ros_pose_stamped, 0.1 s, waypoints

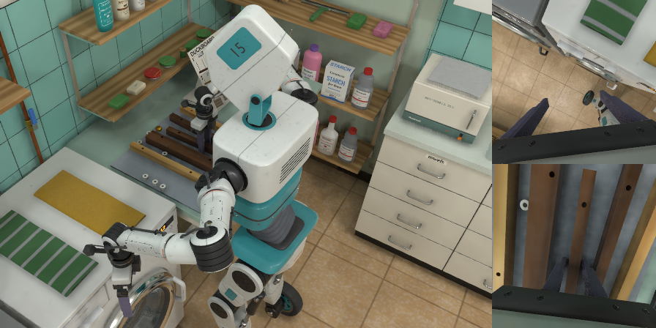R 443 -203 825, 0 1 -100, 9 -100 -1, 38. L 150 517 947, 0 0 -100, 64 -77 -1, 128. Base. Camera -519 990 2254, 38 -60 -71, -82 -57 5
right_pose: {position: {x: 0.4430, y: -0.2031, z: 0.8253}, orientation: {x: -0.999, y: -0.046, z: 0.000, w: 0.003}}
right_gripper: {position: 0.0382}
left_pose: {position: {x: 0.1496, y: 0.5173, z: 0.9469}, orientation: {x: -0.939, y: -0.343, z: 0.001, w: 0.002}}
left_gripper: {position: 0.1280}
base: {forward: 0.0000, left: 0.0000, turn_left: 0.000}

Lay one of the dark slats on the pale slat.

right_pose: {position: {x: 0.4430, y: -0.2032, z: 0.8253}, orientation: {x: -0.999, y: -0.041, z: -0.001, w: -0.001}}
right_gripper: {position: 0.0002}
left_pose: {position: {x: 0.1495, y: 0.5173, z: 0.9469}, orientation: {x: -0.941, y: -0.338, z: 0.002, w: 0.002}}
base: {forward: -0.0001, left: 0.0000, turn_left: 0.000}
